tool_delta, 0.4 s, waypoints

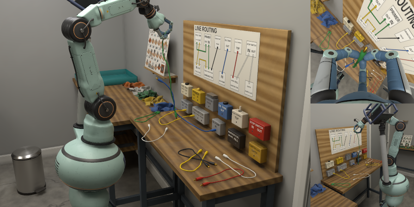R 57 167 1741, 52 71 47, 67 0 -74, 9, tips 0 -15 132, 8 7 130, -10 7 130. Base. Camera 714, -1 29 96, 100 2 0

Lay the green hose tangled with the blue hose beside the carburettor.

R531495458496513503491t500508496i496494496m504492494
